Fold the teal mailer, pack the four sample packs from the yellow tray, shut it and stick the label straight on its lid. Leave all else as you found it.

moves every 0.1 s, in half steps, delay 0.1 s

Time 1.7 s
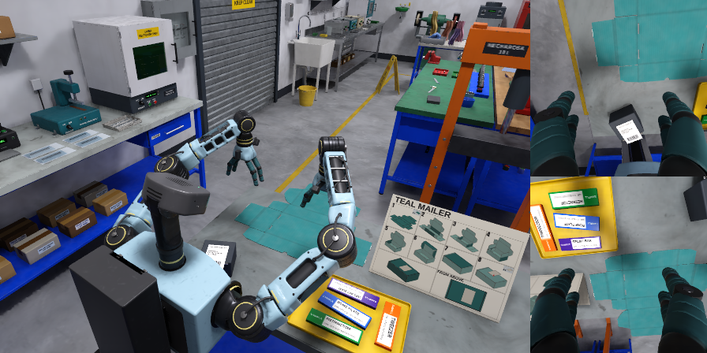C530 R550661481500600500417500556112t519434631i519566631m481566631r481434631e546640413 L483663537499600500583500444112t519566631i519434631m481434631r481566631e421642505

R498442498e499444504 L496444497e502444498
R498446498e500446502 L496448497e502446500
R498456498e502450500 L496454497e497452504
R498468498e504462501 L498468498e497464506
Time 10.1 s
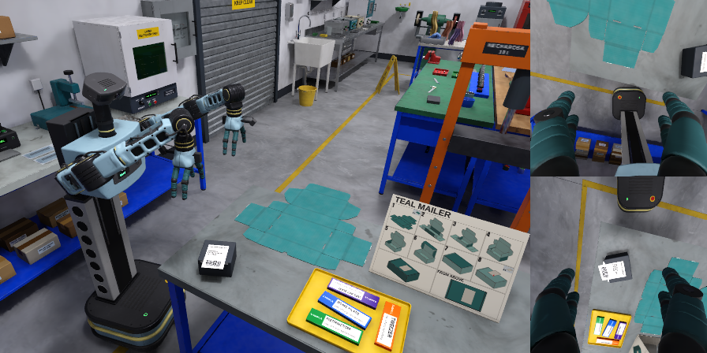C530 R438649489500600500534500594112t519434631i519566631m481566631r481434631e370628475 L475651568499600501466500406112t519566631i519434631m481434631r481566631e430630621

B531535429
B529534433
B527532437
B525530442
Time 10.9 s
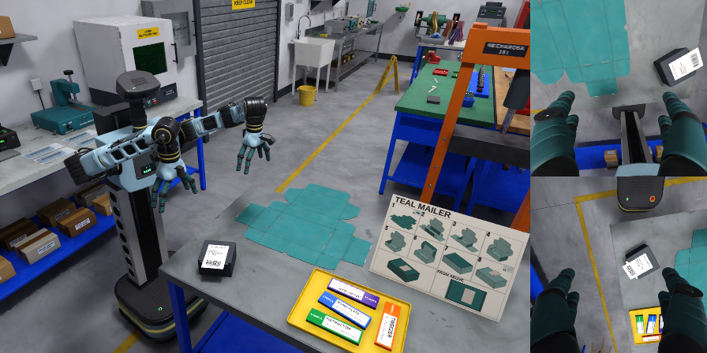C530 R430649471500600500564500577112t519434631i519566631m481566631r481434631e362628482 L493651533500600501435500424112t519566631i519434631m481434631r481566631e468630598

B513516468
B510513475
B508510481
B505507487
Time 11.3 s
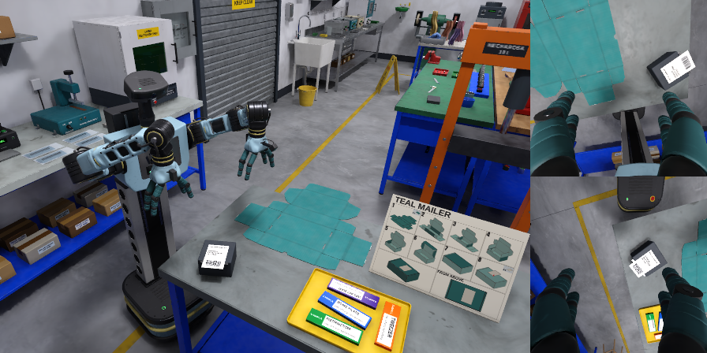C530 R428649468500600500570500572112t519434631i519566631m481566631r481434631e360628484 L494651524500600501430500429112t519566631i519434631m481434631r481566631e475630592

B502504494
B500502497
B498503497
B495507493
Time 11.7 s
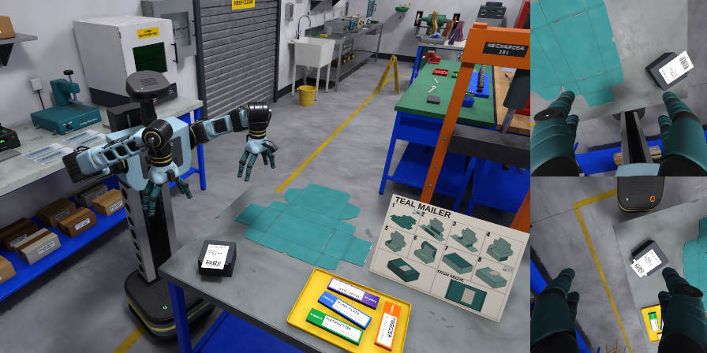C530 R426649468500600500571500570112t519434631i519566631m481566631r481434631e360628485 L494651523500600501428500430112t519566631i519434631m481434631r481566631e477630590

B493512489
B491516485
B489519482
B486522479
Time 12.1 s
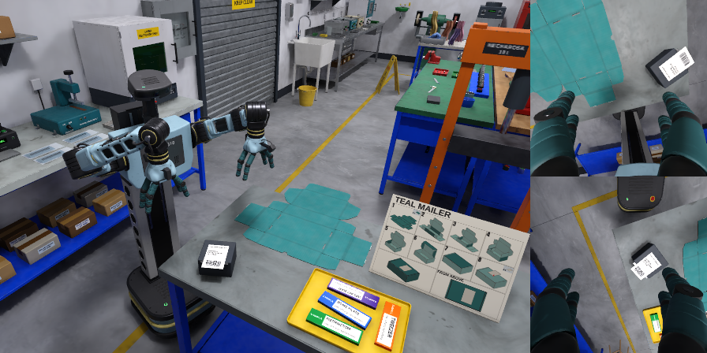C530 R423649473500600500574500567112t519434631i519566631m481566631r481434631e357628493 L493651525500600501426500433112t519566631i519434631m481434631r481566631e479630593

B484526475
B482530472
B481534469
B479537466
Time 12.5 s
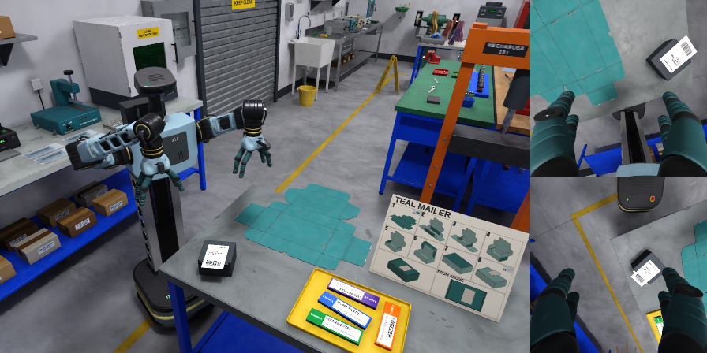C530 R416649483501600500579499561112t519434631i519566631m481566631r481434631e352628509 L490651529500600501420501440112t519566631i519434631m481434631r481566631e482630599

B477540462
B475543459
B474546457
B472548455
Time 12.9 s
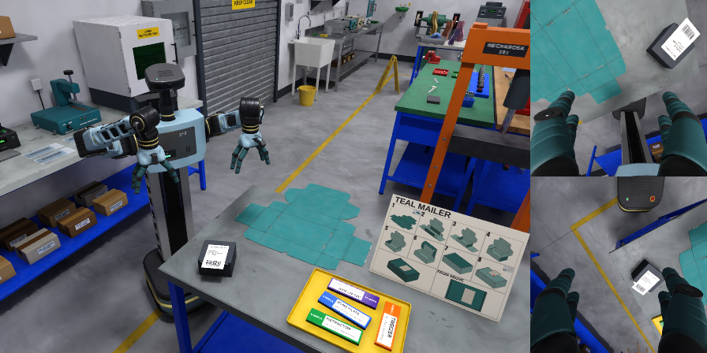C530 R408649499501600500586500551112t519434631i519566631m481566631r481434631e348628532 L487651536500600501414501450112t519566631i519434631m481434631r481566631e487630606

B471551452
B470554449
B469556447
B467558446
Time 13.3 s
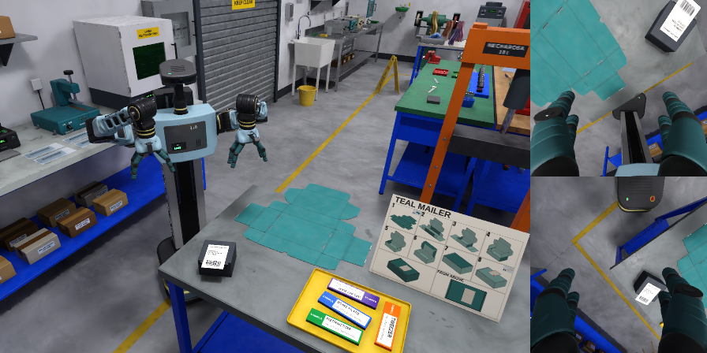C530 R402649517501600500592500539112t519434631i519566631m481566631r481434631e346628553 L485651543500600501408501461112t519566631i519434631m481434631r481566631e493630611

B466560444
B466562442
B465563441
B464564440
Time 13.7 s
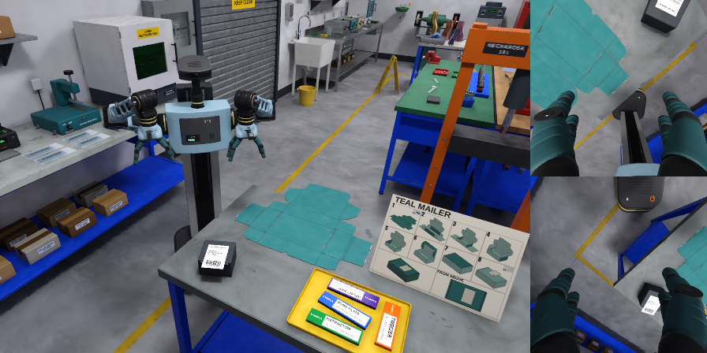C530 R397649545501600500598499521112t519434631i519566631m481566631r481434631e350628595 L483651555500600501402501480112t519566631i519434631m481434631r481566631e505630621

B464565440
B464566439
B464567438
B463567437
